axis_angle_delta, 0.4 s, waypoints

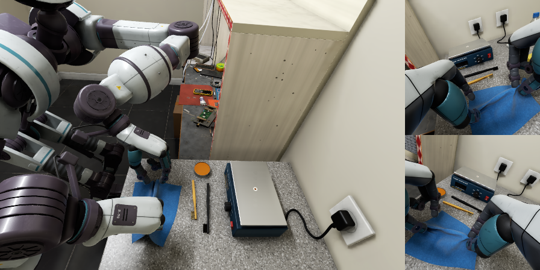R 496 -476 172, -1 22 -97, 100 4 0, 0, tips 21 48 153, 25 68 154, 9 55 81. L 496 -356 165, 9 -30 -95, -100 -4 -9, 11, tips 21 -36 153, 23 -80 155, 8 -54 93. Camera 590 -657 647, 7 71 -70, 100 -3 8

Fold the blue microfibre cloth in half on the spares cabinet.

right position: 0.0 0.0 0.0; rotation: 0.14 0.98 0.11 0.5; thumb: 0.0 0.4 -0.1; index: 0.0 -0.2 -0.1; middle: 0.0 0.0 -0.1
left position: 0.1 -0.4 -1.3; rotation: -0.67 -0.66 0.34 0.3; gripper: 1.2; thumb: 0.0 0.1 0.1; index: -0.1 0.0 0.0; middle: 0.0 0.0 0.0
